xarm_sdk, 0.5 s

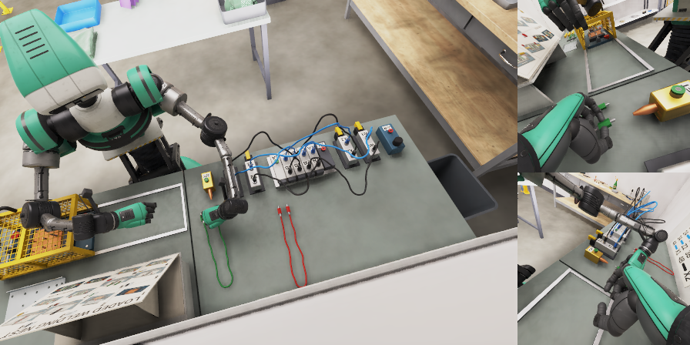R 462 2 152, -28 2 -96, 9 100 -1, 11, tips 17 28 106, 17 66 108, 6 43 74, -10 40 66, -21 39 59. L 538 216 24, -32 4 -95, 11 99 1, 2, tips 18 -35 106, 18 -58 108, 6 -45 63, -11 -42 56, -22 -41 51. Base. Camera 942 320 992, -44 13 -89, 45 89 -9
right.set_servo_cartesian([462.3, 2.4, 152.4, -179.6, -16.3, 175.0])
right.set_gripper_position(101)
right.move_thumb(17.1, 28.1, 106.0)
right.move_index(17.4, 65.8, 107.6)
right.move_middle(6.2, 43.4, 74.4)
right.move_ring(-9.7, 39.9, 66.0)
right.move_little(-21.4, 38.8, 59.4)
left.set_servo_cartesian([538.0, 216.1, 24.0, 179.7, -19.0, 173.5])
left.set_gripper_position(16)
left.move_thumb(18.0, -34.6, 105.6)
left.move_index(18.2, -58.1, 108.1)
left.move_middle(6.5, -44.8, 62.5)
left.move_ring(-10.5, -42.4, 56.1)
left.move_little(-21.8, -41.4, 51.2)
base.move(0.0, 0.0, 0.0)

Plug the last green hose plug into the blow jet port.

right.set_servo_cartesian([485.2, 52.8, 119.7, -179.7, -16.2, 175.6])
right.set_gripper_position(100)
right.move_thumb(17.0, 28.1, 106.0)
right.move_index(16.9, 65.7, 107.4)
right.move_middle(6.2, 43.6, 74.2)
right.move_ring(-9.8, 40.3, 65.7)
right.move_little(-21.3, 38.7, 58.8)
left.set_servo_cartesian([547.2, 238.4, 46.7, 179.7, -19.1, 173.5])
left.set_gripper_position(0)
left.move_thumb(19.7, -49.3, 97.2)
left.move_index(21.3, -43.0, 99.1)
left.move_middle(6.5, -44.9, 62.4)
left.move_ring(-10.8, -42.7, 55.7)
left.move_little(-21.1, -40.5, 51.8)
base.move(-0.1, -0.2, 0.0)
